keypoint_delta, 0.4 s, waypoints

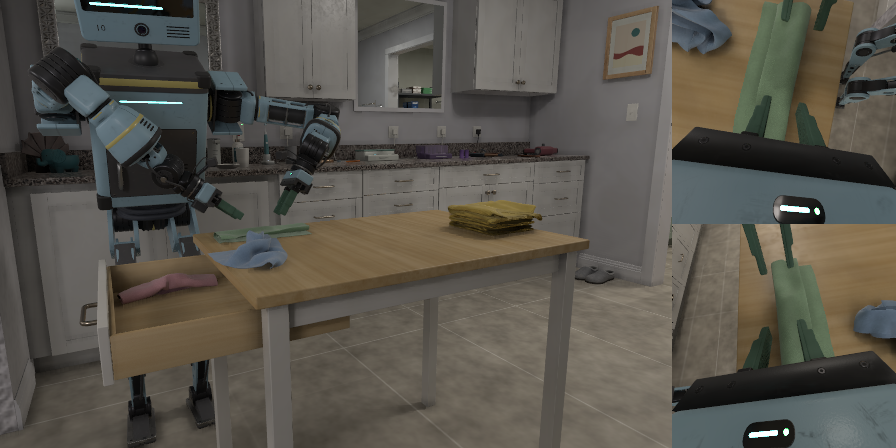R -276 196 1223, 74 60 32, 46 -11 -88, 36. L -160 195 1280, -45 83 -33, -46 10 88, 36. Base. Camera 1017, 0 18 98, 100 1 0

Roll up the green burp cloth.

R494503509504503490504495492 L495504513505501487505493488 B500500500
